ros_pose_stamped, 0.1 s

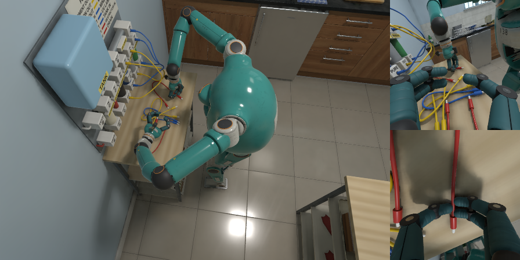R 354 -171 851, -1 -3 -100, -50 -87 3, 1, tips 0 -13 131, 12 6 132, -12 5 131. L 375 74 989, -21 -97 -12, -91 24 -33, 26, tips 0 22 130, 12 -21 130, -12 -21 130. Base. Camera 94 749 2109, 7 -48 -88, -99 -15 0
right_pose: {position: {x: 0.3540, y: -0.1712, z: 0.8508}, orientation: {x: 0.966, y: -0.259, z: -0.002, w: 0.015}}
right_gripper: {position: 0.0011}
right_thumb: {thumb_x: 0.0000, thumb_y: -0.0126, thumb_z: 0.1307}
right_index: {index_x: 0.0115, index_y: 0.0063, index_z: 0.1317}
right_middle: {middle_x: -0.0115, middle_y: 0.0049, middle_z: 0.1314}
left_pose: {position: {x: 0.3755, y: 0.0743, z: 0.9886}, orientation: {x: 0.363, y: -0.656, z: 0.497, w: 0.437}}
left_gripper: {position: 0.0260}
left_thumb: {thumb_x: 0.0000, thumb_y: 0.0221, thumb_z: 0.1296}
left_index: {index_x: 0.0115, index_y: -0.0209, index_z: 0.1303}
left_middle: {middle_x: -0.0115, middle_y: -0.0210, middle_z: 0.1304}
base: {forward: 0.0000, left: 0.0000, turn_left: 0.000}

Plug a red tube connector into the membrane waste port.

right_pose: {position: {x: 0.3540, y: -0.1712, z: 0.8502}, orientation: {x: 0.966, y: -0.259, z: -0.003, w: 0.016}}
right_gripper: {position: 0.0000}
right_thumb: {thumb_x: 0.0000, thumb_y: -0.0026, thumb_z: 0.1257}
right_index: {index_x: 0.0115, index_y: -0.0007, index_z: 0.1277}
right_middle: {middle_x: -0.0115, middle_y: 0.0009, middle_z: 0.1274}
left_pose: {position: {x: 0.3757, y: 0.0744, z: 0.9886}, orientation: {x: 0.363, y: -0.656, z: 0.497, w: 0.437}}
left_thumb: {thumb_x: 0.0000, thumb_y: 0.0221, thumb_z: 0.1299}
left_index: {index_x: 0.0115, index_y: -0.0212, index_z: 0.1302}
left_middle: {middle_x: -0.0115, middle_y: -0.0220, middle_z: 0.1305}
base: {forward: 0.0001, left: 0.0000, turn_left: 0.000}
